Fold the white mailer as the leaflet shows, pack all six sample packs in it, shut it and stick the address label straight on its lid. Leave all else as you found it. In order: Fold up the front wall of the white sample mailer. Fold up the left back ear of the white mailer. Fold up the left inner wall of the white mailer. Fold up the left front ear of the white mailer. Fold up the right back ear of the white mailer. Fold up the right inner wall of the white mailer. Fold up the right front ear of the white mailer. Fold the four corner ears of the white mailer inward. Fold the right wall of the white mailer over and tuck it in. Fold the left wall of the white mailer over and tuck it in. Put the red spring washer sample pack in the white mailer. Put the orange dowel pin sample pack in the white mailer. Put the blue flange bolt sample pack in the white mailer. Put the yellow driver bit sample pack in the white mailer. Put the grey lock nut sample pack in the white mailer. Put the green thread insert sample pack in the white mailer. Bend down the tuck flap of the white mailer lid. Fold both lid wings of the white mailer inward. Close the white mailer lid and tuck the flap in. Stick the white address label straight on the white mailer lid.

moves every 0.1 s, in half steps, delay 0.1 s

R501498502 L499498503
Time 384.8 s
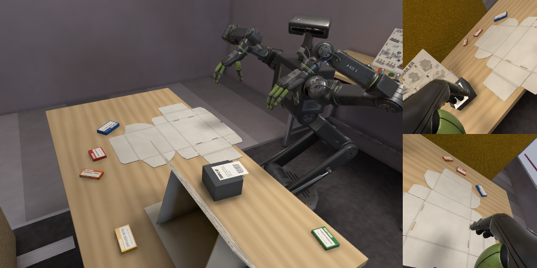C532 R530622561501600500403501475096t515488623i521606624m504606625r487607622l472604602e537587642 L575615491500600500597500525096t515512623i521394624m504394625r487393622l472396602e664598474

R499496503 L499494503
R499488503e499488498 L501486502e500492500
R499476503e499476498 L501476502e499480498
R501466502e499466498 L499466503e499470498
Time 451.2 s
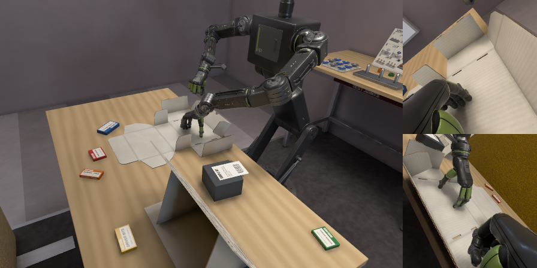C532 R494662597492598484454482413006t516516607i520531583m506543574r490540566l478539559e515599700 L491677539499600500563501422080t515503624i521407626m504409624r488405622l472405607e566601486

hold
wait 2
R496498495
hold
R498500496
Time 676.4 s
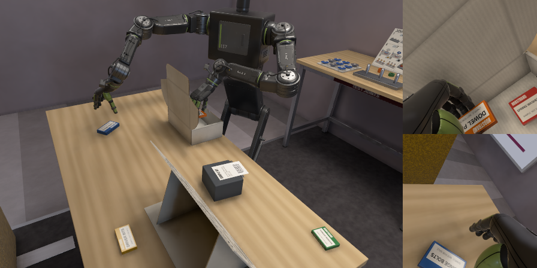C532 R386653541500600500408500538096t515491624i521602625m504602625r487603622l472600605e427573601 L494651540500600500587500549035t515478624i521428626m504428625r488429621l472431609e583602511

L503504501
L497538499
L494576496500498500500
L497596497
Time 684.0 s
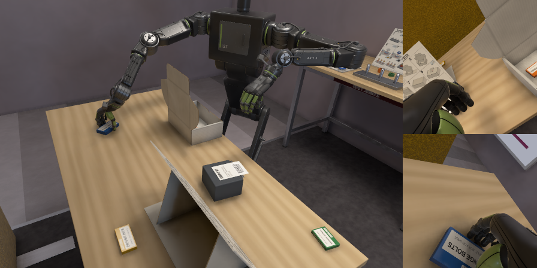C532 R385678542499600500408499538056t515512625i521580625m504584625r487581622l472580609e433590595 L548628506500600500587500549052t515487625i521419626m504420625r487419622l472418609e646578528

Rt500503500m500502500r500499500
Rt501513499i500496500m500503500r500499500
Rt501522497i500492499m501503500r500498500
Rt501520497i500489499m501499500
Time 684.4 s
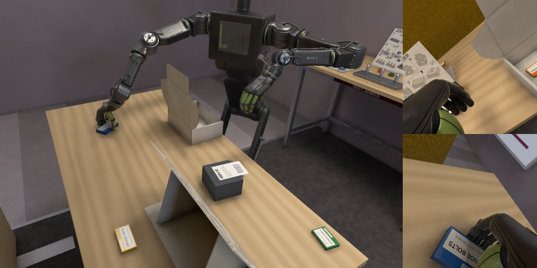C532 R385678542499600500408499538053t515513625i521580625m504581625r487580622l472579609e433590595 L548628506500600500587500549052t515487625i521419626m504420625r487419622l472418609e646578528

Rt501520497i500485498m500495500l500497500
Rm500494500r501496499
hold
hold
R506460504
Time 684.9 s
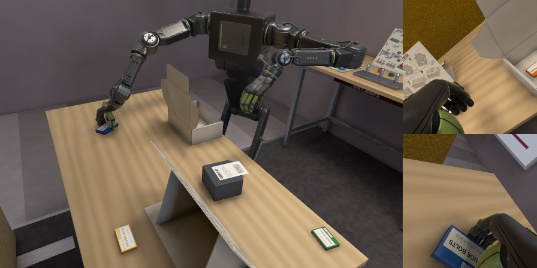C532 R385678542499600500408499538051t516514624i521580625m504581625r488580622l472577609e433590595 L548628506500600500587500549052t515487625i521419626m504420625r487419622l472418609e646578528

R511414506
R522390510499496498500
R542394516499492498500t500521496m500497499e468418541
R552398518500492500500e478424539
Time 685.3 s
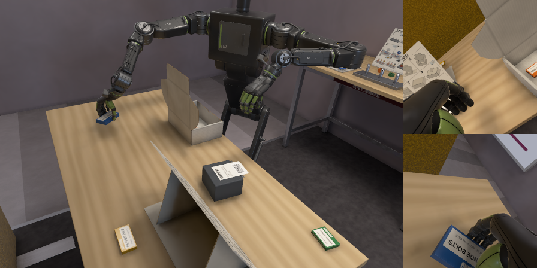C532 R390659544500600500407500536051t516514625i521580625m504580625r488580622l472576609e426574603 L548628506500600500587500549052t515487625i521419626m504420625r487419622l472418609e646577529

R553402520500492500500e483436536
R555406519500492500500e488444536
R555404519500492500500e493442534
R552402518501492497500
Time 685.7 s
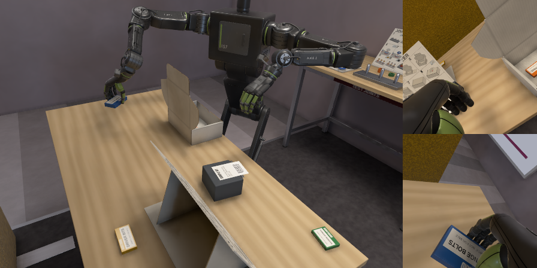C532 R401639547499600499405500530051t515514624i521580625m504580625r488580622l472576609e423561612 L548628506500600500587500549052t515487625i521419626m504420625r487419622l472418609e646578528

R553404520501492497500
R555404519500492500500
R555404519500492500500e507450521
R555404519502492499500
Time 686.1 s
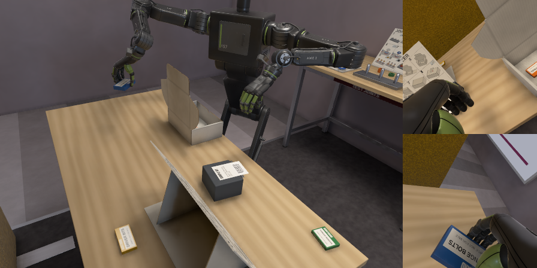C532 R413619550500600499403500524051t515514624i521580625m504580625r488580622l472576609e423551619 L548628506500600500587500549052t515487625i521419626m504420625r487419622l472418609e646578528

R555404519502492499500
R557406518500492500500
R560410521500492500500
R572422522502488499500e519454509
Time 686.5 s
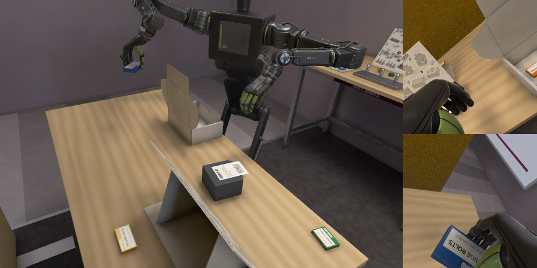C532 R425600554500600499402500519051t515514624i521580625m504580625r488580622l472576609e425542622 L548628506500600500587500549052t515487625i521419626m504420625r487419622l472418609e646578528

R584436521502482499500e528442505
R595456520500476500500e529448500
R602474522500470500500e523462496
R604490521502468499500e520474486
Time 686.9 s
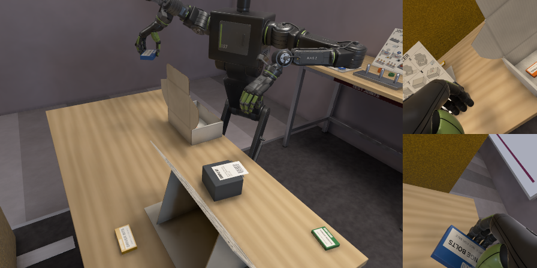C532 R442590557500600499400500505051t515514624i521580625m504580625r488580622l472576609e429533623 L548628506500600500587500549052t515487625i521419626m504420625r487419622l472418609e646578528

R605500518502468499500e522478477
R605506518500468500500e527478468
R605510518500466500500e530478464
R597528515501466497500e529486454
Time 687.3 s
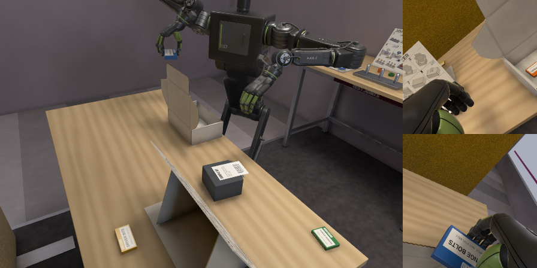C532 R467591561499600499403499477051t515514624i521580625m504580625r488580622l472576609e436527617 L548628506500600500587500549052t515487625i521419626m504420625r487419622l472418609e646578528

R585550512501468497500e527498444
R559574504499476498500e521516435
R537594499499484498500e517534431
R518600496501490497500e510548436
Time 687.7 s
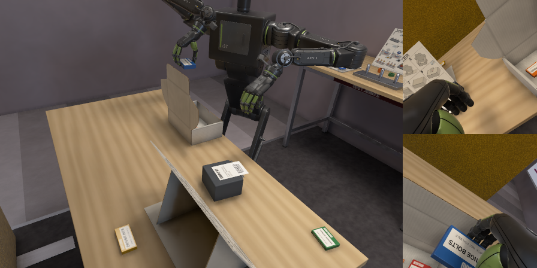C532 R481604562499600499408499461051t515514624i521580625m504580625r488580622l472576609e440527607 L549628506500600500587500549052t515487625i521419626m504420625r487419622l472418609e646578528

R506602495501492497500e499566439
R502602495499492498500e496576443
R504602494499490498500e503572448
R504604494500490500500
